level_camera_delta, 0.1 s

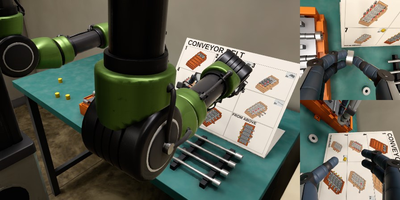R 136 377 711, -13 39 91, 29 -87 41, 46, tips 0 -32 145, 12 31 146, -12 31 146. L 24 405 824, 40 90 19, 63 -11 -77, 9, tips 0 12 144, 12 -13 146, -12 -14 146. Base. Camera 1379, 0 50 87, 100 0 0

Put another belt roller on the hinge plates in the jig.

R500499499500500500501t500500500i500499500m500500500 L464514541498484547491t500489495i500510496m500509497 B500500500
